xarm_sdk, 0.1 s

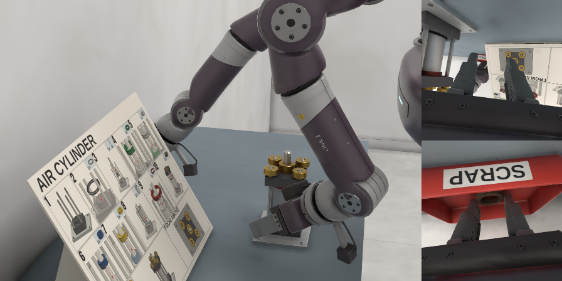R 692 -132 24, 63 6 -77, -9 100 0, 37. L 350 90 80, 66 -48 -58, 59 81 0, 42. Base. Camera 215 1161 633, 20 -91 -35, -98 -22 1
right.set_servo_cartesian([692.0, -131.7, 23.5, -179.9, 39.3, -174.5])
right.set_gripper_position(339)
left.set_servo_cartesian([349.8, 90.2, 80.0, -179.8, 54.8, 144.0])
left.set_gripper_position(380)
base.move(0.0, 0.0, 0.0)

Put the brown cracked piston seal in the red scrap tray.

right.set_servo_cartesian([691.5, -131.7, 22.4, -180.0, 39.1, -174.6])
right.set_gripper_position(0)
left.set_servo_cartesian([350.1, 90.1, 79.9, -179.8, 54.8, 143.9])
base.move(-0.1, 0.1, 0.0)
